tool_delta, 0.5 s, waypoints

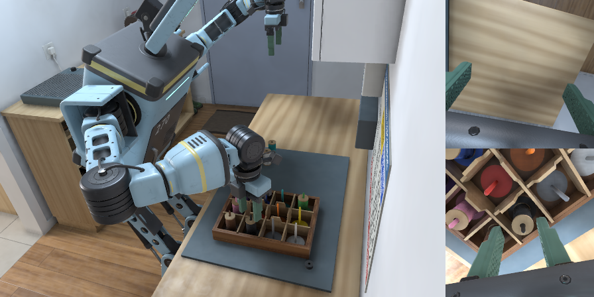R 9 657 694, 0 100 -1, 68 -1 -73, 40. L 152 442 1326, 0 100 0, 33 0 94, 110. Base. Camera 751, -5 55 83, 100 9 0

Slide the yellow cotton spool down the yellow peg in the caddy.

R624387485500500540500 L500500500
